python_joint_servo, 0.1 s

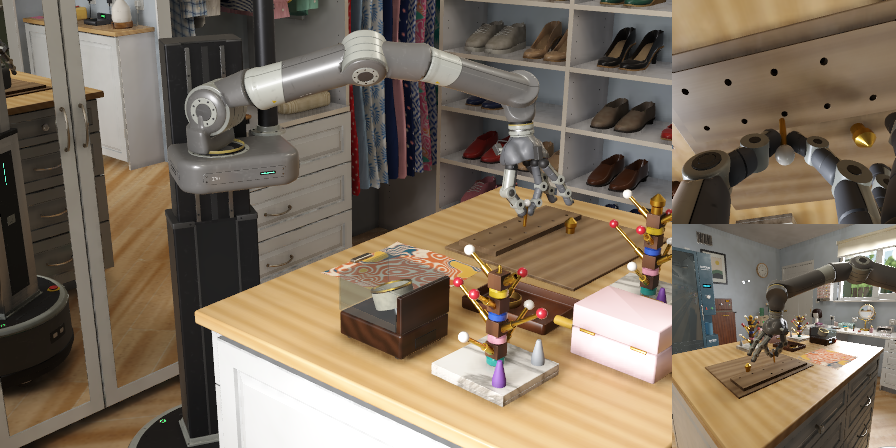R joints -50 67 46 58 -79 82 -29, 347 687 88, 17 3 -98, -16 99 0, 3, tips 0 -15 176, 30 108 169, 0 12 178, -30 108 169. Torso joints 850. Base. Camera 2212 -432 823, -89 30 -34, 33 95 -2
arm.servo_j([-0.867, 1.163, 0.809, 1.019, -1.374, 1.430, -0.502])
arm.gripper.move(0.003)
arm.move_thumb(0.000, -0.015, 0.176)
arm.move_index(0.030, 0.108, 0.169)
arm.move_middle(0.000, 0.012, 0.178)
arm.move_ring(-0.030, 0.108, 0.169)
torso.move(0.850)
base.move(0.000, 0.000, 0.000)

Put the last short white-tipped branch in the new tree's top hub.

arm.gripper.move(0.000)
arm.move_thumb(0.000, -0.008, 0.173)
arm.move_index(0.030, 0.100, 0.174)
arm.move_middle(0.000, 0.001, 0.174)
arm.move_ring(-0.030, 0.100, 0.174)
